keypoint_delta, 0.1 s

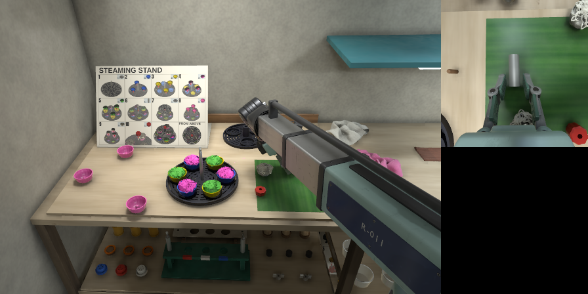R 205 622 832, 53 85 -1, -3 0 -100, 33. Base. Camera 1456, -1 55 84, 100 3 0

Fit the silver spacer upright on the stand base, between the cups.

R525479499463518501463518501 B500500500
